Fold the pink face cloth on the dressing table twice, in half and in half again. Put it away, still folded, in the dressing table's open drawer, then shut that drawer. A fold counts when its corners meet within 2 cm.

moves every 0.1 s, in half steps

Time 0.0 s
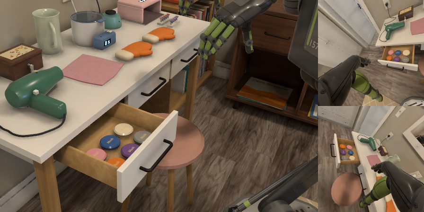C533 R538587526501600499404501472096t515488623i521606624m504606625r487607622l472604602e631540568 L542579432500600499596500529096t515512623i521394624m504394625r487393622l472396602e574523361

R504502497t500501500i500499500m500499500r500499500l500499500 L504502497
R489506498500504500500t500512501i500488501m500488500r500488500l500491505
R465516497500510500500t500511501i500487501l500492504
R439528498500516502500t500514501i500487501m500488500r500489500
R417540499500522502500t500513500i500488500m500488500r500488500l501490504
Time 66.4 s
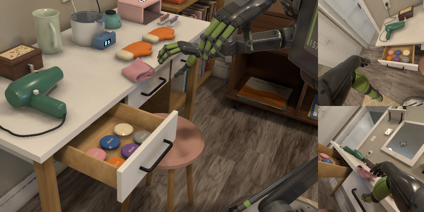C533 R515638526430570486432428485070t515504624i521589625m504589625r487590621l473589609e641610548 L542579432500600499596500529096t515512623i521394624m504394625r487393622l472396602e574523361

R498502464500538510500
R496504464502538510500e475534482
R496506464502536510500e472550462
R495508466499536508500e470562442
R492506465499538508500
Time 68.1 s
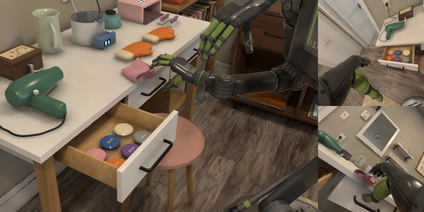C533 R506640512428557539449418527070t515504624i521589625m504589625r487590621l473589609e628635516 L542579432500600499596500529096t515512623i521394624m504394625r487393622l472396602e574523361

hold
hold
hold
R502498502499492496500t500489500i500511500m500512500r500512500l500510496
R499494508499484492500t500484499i500514500m500517500r500516500l499515493
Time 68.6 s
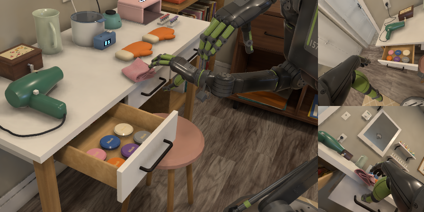C533 R506640512427559536447419525083t515498625i521596626m504596626r487596622l473594607e628635517 L542579432500600499596500529096t515512623i521394624m504394625r487393622l472396602e574523361

R498492512498476488500
R497490517496470486500i500506499r500507500
R495488517496468486500i500503499
R495486517498468486500
R495488517497468484500
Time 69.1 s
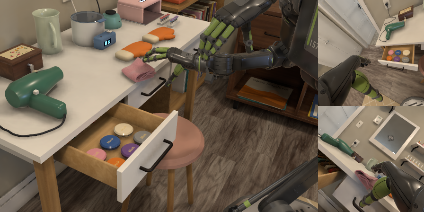C533 R504637516429569514432427510096t515488623i521606624m504606625r487607622l472602604e627625539 L542579432500600499596500529096t515512623i521394624m504394625r487393622l472396602e574523361

R494488515497468484500
R492488515497468484500
R492488515495468485500
R492490513498468486500e439392585
R491494509500466486500e432390572
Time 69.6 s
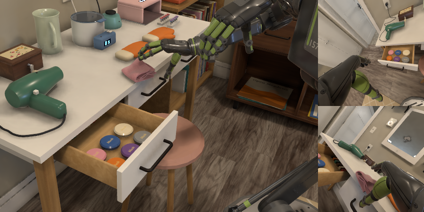C533 R502634519438578492422438488096t515488623i521606624m504606625r487607622l472602604e617600564 L542579432500600499596500529096t515512623i521394624m504394625r487393622l472396602e574523361

R491496506504466485500e432400553
R492496503504468487500e435412537
R494498501504468489500e437426524
R494498501506466489500
R494498501506466489500
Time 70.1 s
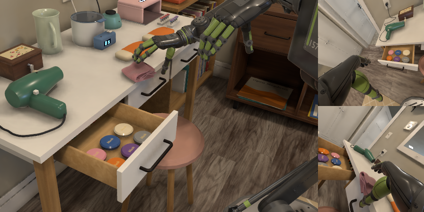C533 R499634519453586478424448461096t515488623i521606624m504606625r487607622l472602604e604577574 L542579432500600499596500529096t515512623i521394624m504394625r487393622l472396602e574523361

R496496499504466487500
R496498499504466487500e445478499
R496498499506468487500
R495500497511476482500
R494502491517484479500
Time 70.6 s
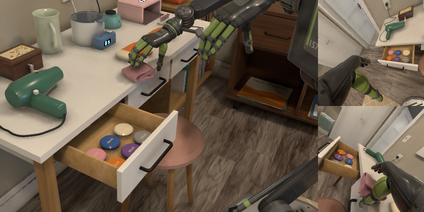C533 R497635519469591473432459439096t515488623i521606624m504606625r487607622l472602604e593569574 L542579432500600499596500529096t515512623i521394624m504394625r487393622l472396602e574523361

R500514486522492472500
R512536488527496465500
R501522484527496469500
R489504482525496478500e414458467
R498500486516498485500e437466474
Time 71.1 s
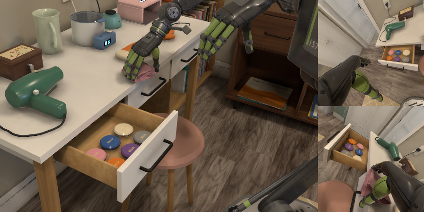C533 R494641517496600495430494429096t515488623i521606624m504606625r487607622l472602604e576562570 L542579432500600499596500529096t515512623i521394624m504394625r487393622l472396602e574523361

Re467482485
R510496496
hold
hold
hold
